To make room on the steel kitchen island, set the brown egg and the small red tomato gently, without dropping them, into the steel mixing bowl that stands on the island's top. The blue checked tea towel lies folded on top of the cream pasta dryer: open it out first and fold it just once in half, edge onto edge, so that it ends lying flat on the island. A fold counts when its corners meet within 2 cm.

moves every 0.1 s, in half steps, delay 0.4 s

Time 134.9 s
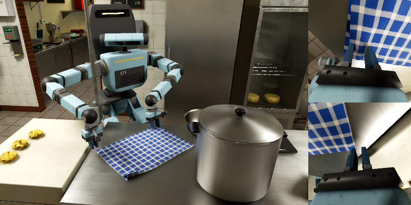C524 R418676506500600500425500433014e345611571 L503686574518596480425500434041e544617667

R496476498 L500482500
R490452497500500500515 L499464502500500500503
R487440498 L499446511
R489440499500500500509 L500434518500500500507
R491442500 L500424522
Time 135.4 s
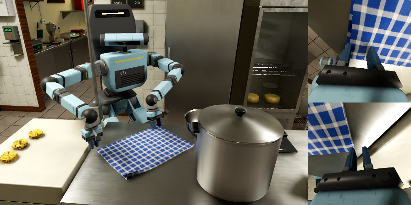C524 R418675506500600500425500433023e344611571 L504686575519596480425501433042e546616667

R490442497500500500509e491478504 L501420525500500500505e520444519
R490442497 L501414530
R489440499500500500510 L501410534500500500506
R489440499 L501410534
R488446496 L501418530
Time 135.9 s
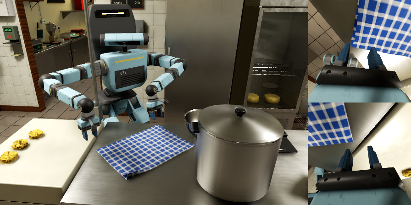C524 R415660506500600500425500433050e341607573 L504669579519596480425500434055e549607670

R492468498 L500450518
L500484504
hold
hold
hold
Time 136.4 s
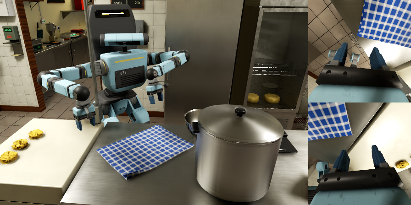C524 R412644505500600500425500433060e340603574 L504645588519596479425500434060e555592677

hold
R500502500 L500500500
R501508498e500504500 L500500500e499502502
R500514500e500510500 Le499506502
R500518500e500520500 L500498500e499510502
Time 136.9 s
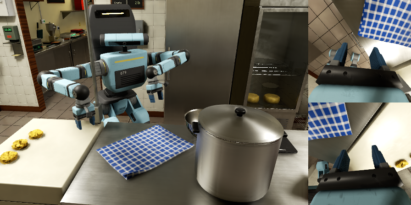C524 R412644505500600500425500433060e340603574 L504645588519596479425500434060e556591677

R500526500e500526500 Le498512504
R500532500e500532500 Le498516504
R500534500e500536500 Le498518504
R500538500e500536500 Le496518503
R500540500e500538500 Le496518504
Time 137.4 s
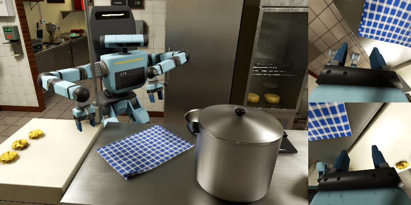C524 R412647505500600500425500433060e340605574 L504645588519596479425500434060e555592677

R500538500e500540500 Le496520504
R500538500e500540500 Le496522504
R500536500e500538500 Le494522504
R500534500e500534500 Le495520502
R500528500e500530500 L500500500e496516503
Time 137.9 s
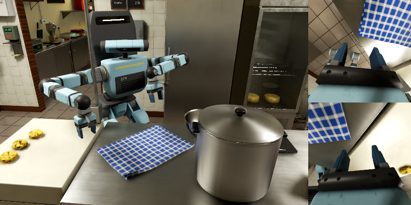C524 R412658505500600500425500433060e340615574 L504645588519596479425500434060e555597678

R500524500e500524500 Le496512503
R500518500e500518500 L500502500
R500510500e500510500
hold
hold
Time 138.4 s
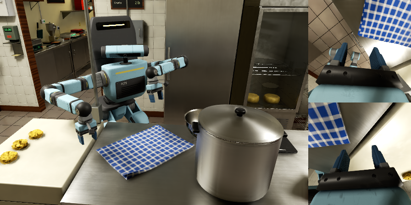C524 R412667505500600500425500433060e340625574 L504645588519596479425500434060e553602679

R530504479489498490494
R560508461479498480488
R571510453476498477500
R571508453474498476494
R568506454474498476500
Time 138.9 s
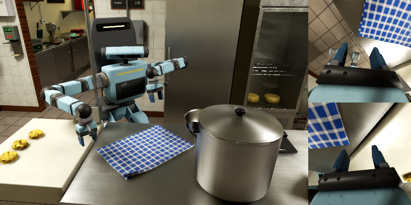C524 R413669505501600499426500433060e340627574 L504645588519596479425500434060e553604680

R570506454475498474495
R571506453475498474500e530506488
R571506453474498476494
R570504454474500476500
R570504454474500476494
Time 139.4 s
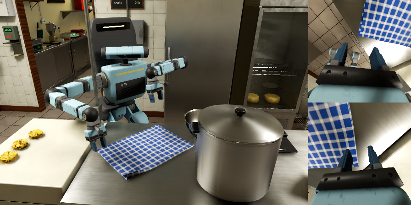C524 R432671492523595477427501432037e347629571 L504645588519596479425500434060e553604680

R568504454474498476500
R570504454474498476494
R569504456474498476500
R569504456474498476495
R569504456475498474500
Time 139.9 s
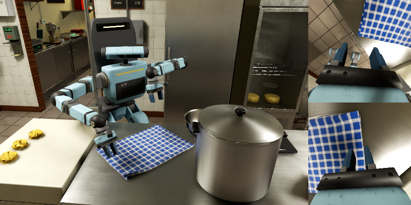C524 R451672479543579456428501431025e356632568 L504645588519596479425500434060e553604680

R564502458476498477500
R538502474483500485500
R513500491
hold
hold
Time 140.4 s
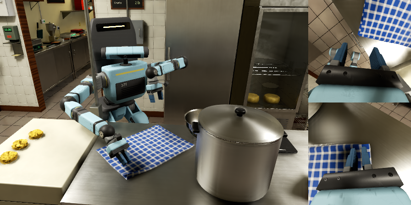C524 R470673467559556442430501429014e370640565 L504645588519596479425500434060e553604680

R511512496
R520524492
R519528494
R509524496e516504499
R504522500
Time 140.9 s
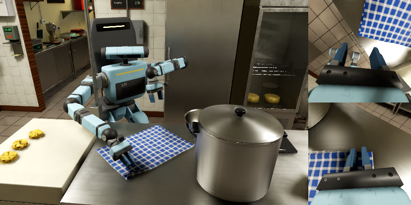C524 R473673464561550439429500429014e374642564 L504645588519596479425500434060e553604680

R503520499
R501524498
R500520500
R500512500
hold
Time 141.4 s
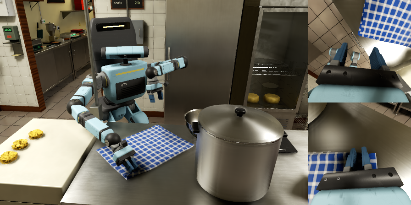C524 R476680463562550439430500429014e380645564 L504645588519596479425500434060e553604679

hold
hold
R500492500
R499482502
R496476504
R492474507
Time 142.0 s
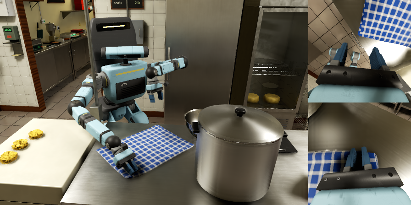C524 R476684463562550439430500429014e381647564 L504645588519596479425500434060e553604680

R487472509
R485470512
R479466516
R478466518
R486480511
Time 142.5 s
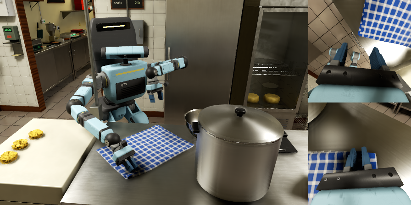C524 R476679464561550439429500429014e378644564 L504645588519596479425500434060e553604679

hold
R500502500
hold
R494496504502500501509
R468478515509500509500
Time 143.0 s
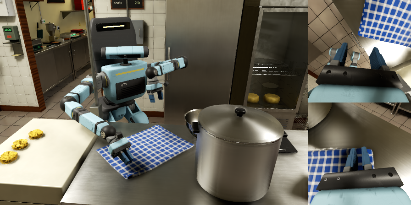C524 R471671468561550439429500429014e370640565 L504645588519596479425500434060e553604680

R442460527515500514518
R428450536518502518500
R426450537521502521509
R427452535521502520500
R427452535521502520510e453464519
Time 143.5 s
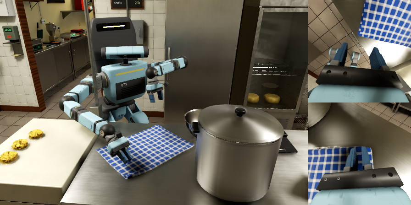C524 R468669469560553440429500429018e367638565 L504645588519596479425500434060e553604679

R424450536521500520500
R426448537520500519509
R426450537520502519500
R430456532520502519500
R456472521513500513500
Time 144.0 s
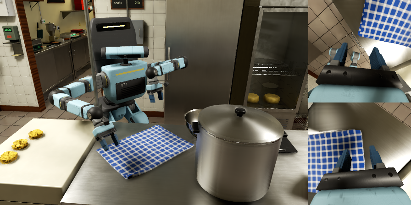C524 R448656479548573451428500431051e352629569 L504645588519596479425500434060e553604680

hold
hold
hold
hold
hold
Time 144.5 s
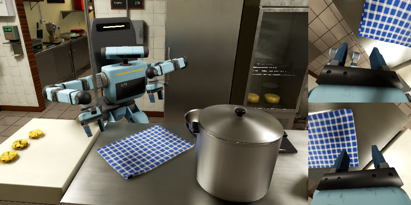C524 R430644488535586463427500431060e344624573 L504645588519596479425500434060e553604680

R500500500
hold
hold
hold
hold
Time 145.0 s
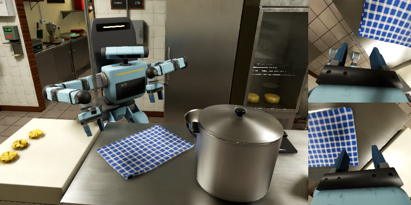C524 R430644488534587464427500431060e344624573 L504645588519596479425500434060e553604680

hold
hold
hold
hold
hold
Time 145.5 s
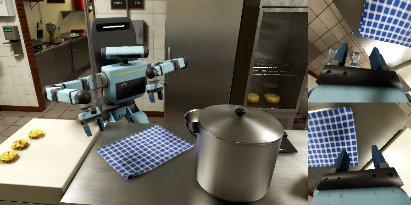C524 R430644488534587464427500431060e344624573 L504645588519596479425500434060e553604680

done
